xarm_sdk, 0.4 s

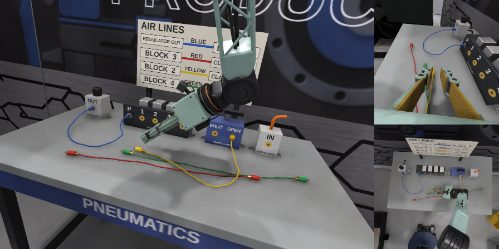R 853 -137 933, 14 74 -66, 98 -18 1, 27. Camera 270 -383 1241, 90 20 -38, 26 -96 11
arm.set_servo_cartesian([853.1, -136.6, 933.0, 179.3, -48.7, 79.9])
arm.set_gripper_position(129)

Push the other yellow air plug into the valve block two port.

arm.set_servo_cartesian([846.4, -120.6, 925.1, 180.1, -48.7, 85.7])
